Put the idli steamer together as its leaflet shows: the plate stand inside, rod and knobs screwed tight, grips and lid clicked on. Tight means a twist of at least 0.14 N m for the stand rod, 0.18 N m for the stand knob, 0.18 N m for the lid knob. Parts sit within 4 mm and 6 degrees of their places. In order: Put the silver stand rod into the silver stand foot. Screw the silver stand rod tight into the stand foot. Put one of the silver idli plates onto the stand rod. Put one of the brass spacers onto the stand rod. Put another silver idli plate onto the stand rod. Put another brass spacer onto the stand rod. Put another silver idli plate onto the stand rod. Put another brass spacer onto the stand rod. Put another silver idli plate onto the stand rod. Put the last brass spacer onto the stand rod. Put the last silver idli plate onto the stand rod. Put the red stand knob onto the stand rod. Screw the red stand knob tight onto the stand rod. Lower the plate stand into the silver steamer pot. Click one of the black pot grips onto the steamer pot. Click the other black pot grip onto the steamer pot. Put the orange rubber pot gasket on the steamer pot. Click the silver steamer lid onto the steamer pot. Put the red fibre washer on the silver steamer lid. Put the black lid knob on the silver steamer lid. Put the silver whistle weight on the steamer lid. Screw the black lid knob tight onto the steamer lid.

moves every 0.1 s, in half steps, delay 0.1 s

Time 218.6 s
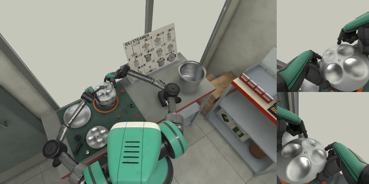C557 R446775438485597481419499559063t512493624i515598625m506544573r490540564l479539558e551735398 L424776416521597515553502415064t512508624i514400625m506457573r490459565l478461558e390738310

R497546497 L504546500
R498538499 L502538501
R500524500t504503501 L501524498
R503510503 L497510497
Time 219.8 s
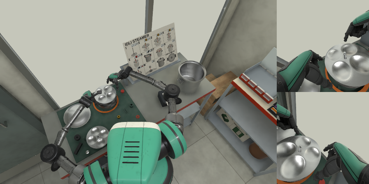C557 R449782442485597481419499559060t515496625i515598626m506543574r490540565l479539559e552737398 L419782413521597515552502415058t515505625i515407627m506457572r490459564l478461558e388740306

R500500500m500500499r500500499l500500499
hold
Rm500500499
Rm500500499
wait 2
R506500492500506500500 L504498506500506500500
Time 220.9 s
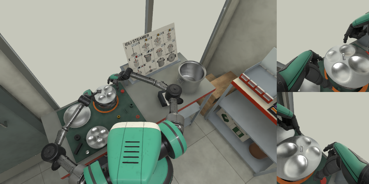C557 R450782440484597482423499563060t515495625i515597626m506544572r490540565l478539558e555737397 L420782415523596514548501412058t515505625i515407627m506457572r490459564l478461558e388740307

R485502484 L517502510
R488498488 L515498507
R494494493 L512494503
R496490494t502500500 L510492502
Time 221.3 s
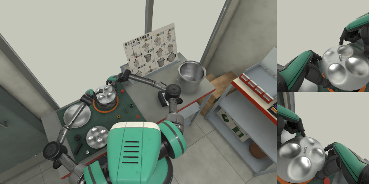C557 R448783437484597482423499564061t514494625i515597626m506544572r490540565l478539558e554737397 L422783417522597513548501412059t514505625i514406627m506457572r490459564l478461558e390741309

R497490492499502502500 L509490504500502500500
R502492490499512502500 L506492507500512500500
R506494487500522500500t504503501 L501494512503522499500t503499500
R508496486500526500500 L500496515503528499500
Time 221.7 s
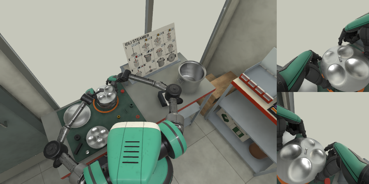C557 R448782436483597482425499566064t511491624i514598625m506544572r490540565l478539558e555736397 L423782418522597512545501411060t512506625i514405627m506457572r490459564l478461558e390740310

R507498485500524500500 L500496513500526500500
R505502489500516500500 L503500508500518500500
R501504494 L505506502
R497506497 L506506501
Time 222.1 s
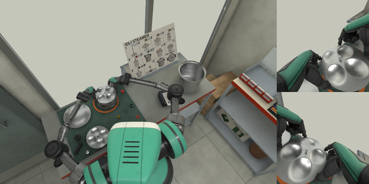C557 R450781435480597486437498577064t511492624i514598625m506544572r490540565l478539558e558735397 L422781420524597509530501405060t513506624i514405627m506457572r490459564l478461558e391741311

R496504498 L504506500
R500504500 L503504499
R504504502 L499504497
R506502505 L495504496
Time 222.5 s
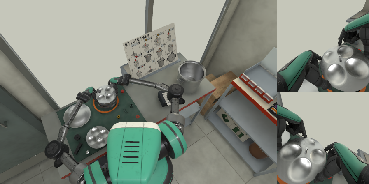C557 R450783435480597486437498577064t512492624i514598625m506544572r490540565l478539558e558736397 L422783420524597509529502404060t513506624i514405627m506457572r490459564l478461558e391742311

R509500509 L490504493e494494493
R515498511t501502500 L484500493t500499500
R518496513t500501500 L479494493
R517490512i500501500m500500502r500500502l500500501 L481488494
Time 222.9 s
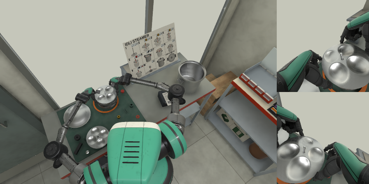C557 R452783436480597486437498578060t515495625i515597626m506544572r490540565l478539558e560736396 L419783419524597509529502404058t515505625i515407627m506457572r490459564l478461558e390741309

R513484510 L485482495
R508486506r500500501 L490486498
hold
hold
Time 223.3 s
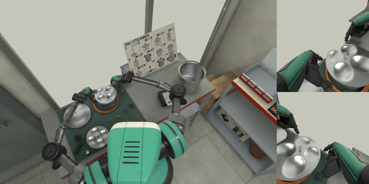C557 R455781438480597486437498578061t515495625i515598626m506543574r490540566l478539559e561735396 L417781418524597509529502404058t515505624i515407627m506457572r490459564l478461558e389740308

hold
hold
R506502483499518502500e512490499 L505502513500516500500
R510504469499532502500 L511506525500530500500
R503508475500524500500 L515508520500524500500
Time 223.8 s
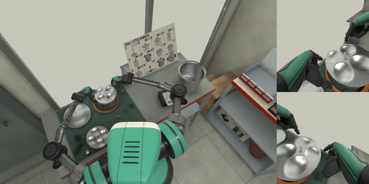C557 R456781435478597488447498584061t515495625i515598626m506544574r490540566l478539559e563734396 L418782421525597506518501402058t515505624i515407627m506457572r490459564l478461558e391741311

R493510486 L516508509
R485508489 L516508503
R483502490 L519502502
R486496492 L517496501
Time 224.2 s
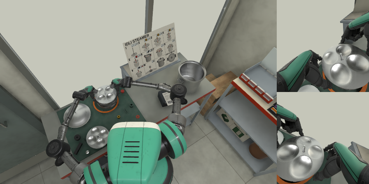C557 R454782433477597489450498586061t515495625i515598626m506544574r490540566l478539559e562735396 L421783422526597505514501401058t515505624i515407627m506457572r490459564l478461558e392742312

R492494494 L513494501
R494490495 L511492501
R493490497t504502500 L512490499501500498500
R491492500500492500500 L511492494501492498500t503499501
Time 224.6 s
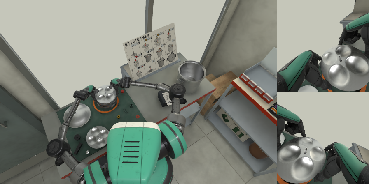C557 R452782432478597489450498586063t512493624i514598625m506544574r490540566l478539559e560734397 L422782422525597505515502401060t512506624i513405627m506457572r490459564l478461558e393741313

R489494504500484500500t506504501i502500500 L511496490500484500500
R492500503499486502500 L510500492500488500500
R496504500t507505501 L508504497
R496504498i503499500 L509506500
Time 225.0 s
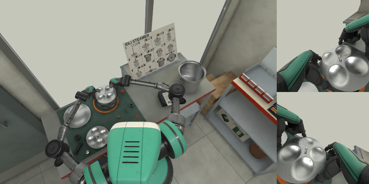C557 R452782433479597487443499582063t512493623i514599625m506544574r490540566l478539559e559735397 L422782421525597507523501403061t512507624i513405626m506457572r490459564l478461558e392741312

R496504498t508505502i503498501 L507504499
R498504499t508505502 L505504498
R502502501t508506502 L501504498
R505502502t507507502i501498501 L496504498
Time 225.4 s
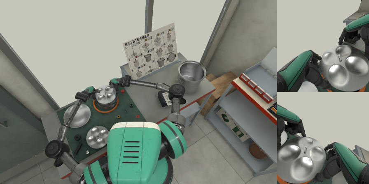C557 R452783434479597487443498582063t515493624i516599625m506544574r490540566l478539559e560735397 L422783421525597507523502403061t513507624i513405626m506457572r490459564l478461558e392742311

R508502506 L493502497e496494494
R513498510t505506501i500498500 L485500495
R517494512t503504500i499500499 L479494493t500499500
R517490510t500501499 L481488494
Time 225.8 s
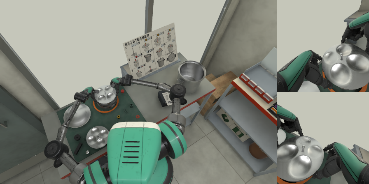C557 R454783435479597487443498582055t520500626i516597626m506544574r490540566l478539559e561735396 L420783420525597507523501403058t515505625i515407627m506457572r490459564l478461558e391741310

R514484508t496496499 L485482495
R509486504t494495499
hold
Rt498498500 L500498500
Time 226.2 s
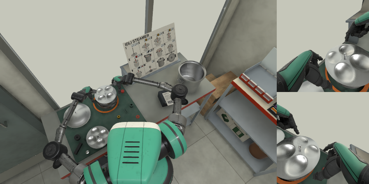C557 R456780437478597487443498582059t516497624i515598625m506544574r490540566l478539559e563735396 L417781419525596507523502403058t515505625i515407627m506457572r490459564l478461558e390740309

hold
hold
hold
R501480487500496500500t500505500i500493500 L495484496500504500500
R503466470500492500500t500509499i499487492 L486476492500508500500
